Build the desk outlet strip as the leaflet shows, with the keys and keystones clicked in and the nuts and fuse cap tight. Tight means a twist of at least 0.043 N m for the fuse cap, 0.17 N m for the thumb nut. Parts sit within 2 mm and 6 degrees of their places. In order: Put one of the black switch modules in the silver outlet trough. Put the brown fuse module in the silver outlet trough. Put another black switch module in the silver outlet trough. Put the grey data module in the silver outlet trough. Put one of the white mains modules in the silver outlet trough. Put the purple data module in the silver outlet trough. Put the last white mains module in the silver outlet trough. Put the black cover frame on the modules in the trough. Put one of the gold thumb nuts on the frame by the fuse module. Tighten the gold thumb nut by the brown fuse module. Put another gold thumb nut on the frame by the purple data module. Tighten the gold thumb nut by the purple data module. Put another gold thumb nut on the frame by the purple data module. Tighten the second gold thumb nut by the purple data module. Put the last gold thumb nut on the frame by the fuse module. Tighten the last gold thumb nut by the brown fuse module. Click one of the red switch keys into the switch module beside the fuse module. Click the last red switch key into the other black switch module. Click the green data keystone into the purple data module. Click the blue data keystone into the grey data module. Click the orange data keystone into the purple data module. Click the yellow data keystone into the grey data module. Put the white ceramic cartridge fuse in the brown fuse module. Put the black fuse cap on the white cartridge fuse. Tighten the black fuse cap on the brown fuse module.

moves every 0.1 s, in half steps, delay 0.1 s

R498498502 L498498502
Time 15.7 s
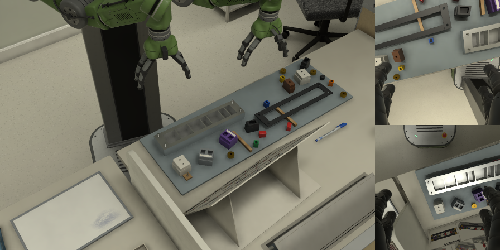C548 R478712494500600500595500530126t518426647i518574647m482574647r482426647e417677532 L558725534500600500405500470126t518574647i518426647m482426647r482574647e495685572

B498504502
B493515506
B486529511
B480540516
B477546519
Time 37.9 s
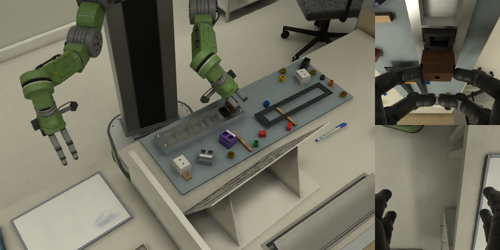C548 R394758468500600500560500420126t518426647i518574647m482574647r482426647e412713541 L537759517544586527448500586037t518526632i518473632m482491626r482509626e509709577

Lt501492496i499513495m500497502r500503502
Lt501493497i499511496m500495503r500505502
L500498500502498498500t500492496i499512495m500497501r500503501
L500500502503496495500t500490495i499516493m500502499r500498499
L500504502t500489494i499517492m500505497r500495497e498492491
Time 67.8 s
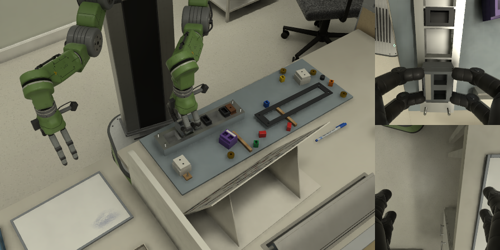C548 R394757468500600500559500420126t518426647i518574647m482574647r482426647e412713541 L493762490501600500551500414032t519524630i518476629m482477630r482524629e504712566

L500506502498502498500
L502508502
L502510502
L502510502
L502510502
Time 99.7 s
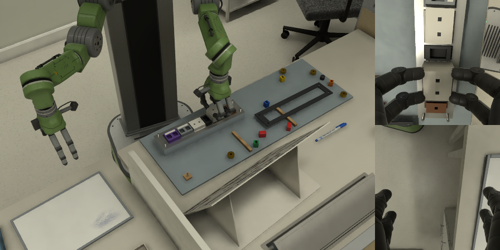C548 R394757468500600500559500420126t518426647i518574647m482574647r482426647e412713541 L519763506496600498447500585032t519524630i518476630m482476630r482524630e511703584

hold
L502500502
L502502502500502498500
L502504502
L500506500500502498500
L500508500
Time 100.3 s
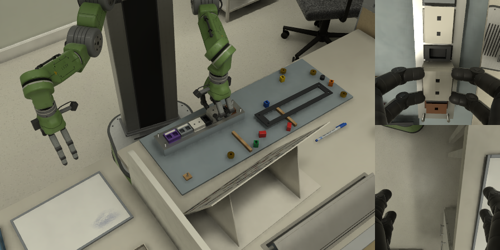C548 R394757468500600500559500420126t518426647i518574647m482574647r482426647e412713541 L519764506497600499448500586032t519524630i518476630m482476630r482524630e511703584

L500510502
L500512502
L500512502
L500510502
L500510502
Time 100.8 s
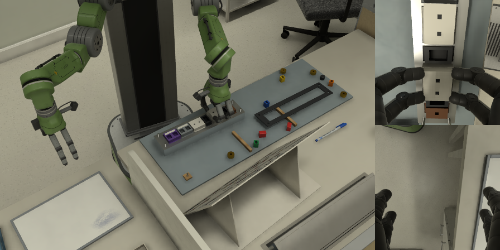C548 R394757468500600500560500420126t518426647i518574647m482574647r482426647e412713541 L519767506498600499449500586032t519524629i518476630m482476630r482524630e511704584

L500510502
L500510502
L500510502
L500510502
L500510502
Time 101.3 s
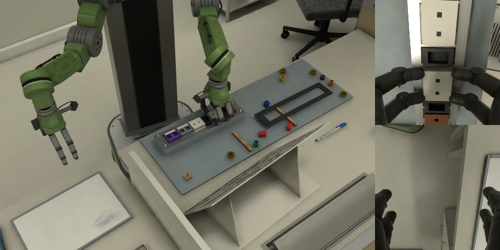C548 R394757468500600500559500420126t518426647i518574647m482574647r482426647e412713541 L519770506498600499448500586032t519524629i518476630m482476630r482524630e511705584

hold
Le499516496
hold
hold
Lt500495498i500510496m500510497r500489496
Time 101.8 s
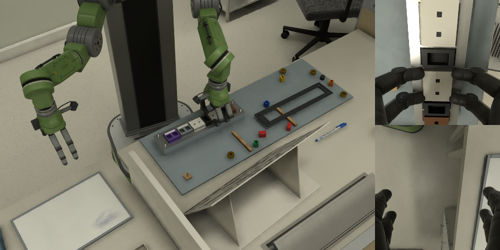C548 R394757468500600500559500420126t518426647i518574647m482574647r482426647e412713541 L519770506498600499448500586032t519524630i518476630m482476630r482524630e511706584

L502500502t500498499i500504499m500504499r500496499
L502498502t500501500i500499500m500500501r500500501
L502496502t500501500m500499500r500501500
L500492502t500502500i500498500m500498500r500501500
L500488502t500502500i500498500m500498500r500502500
Re500498500 L500476502t500503500i500497500m500497500r500502500e500500498
L502466502t500502500i500498500
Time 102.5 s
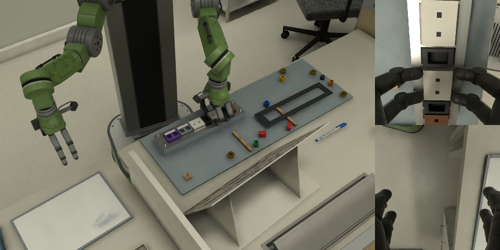C548 R394757468500600500560500420126t518426647i518574647m482574647r482426647e412713541 L519768506498600499449500586038t519527630i518474630m482474630r482526631e511706584

L502460502r500502500
L502460502i500499500
L500468502t499500501
L500478500
L500488502
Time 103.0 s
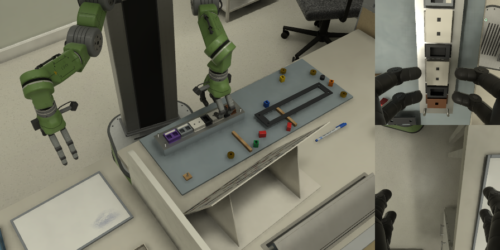C548 R394757468500600500559500420126t518426647i518574647m482574647r482426647e412713541 L519760506498600498448500586041t519529630i518472630m482472630r482528631e511703584

hold
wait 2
Lt500502502i500498502m500498502r500502502
Lt500511510i500488510m500488510r500512510
Lt500527516i500472516m500472516r500528516
Lt500538513i500466514m500466514r500534514
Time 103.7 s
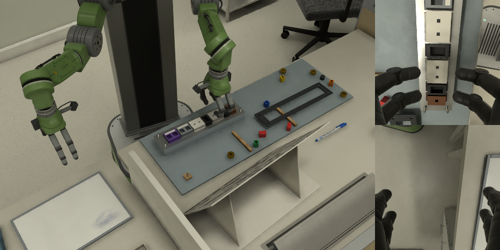C548 R394757468500600500559500420126t518426647i518574647m482574647r482426647e412713541 L519758506498600499449500586054t518535637i518465636m482465637r482535637e511703583

Lt500531506i500471507m500471507r500529507
Lt500518500i500480501m500480501r500520500
Lt500508499
Lr500505499
hold
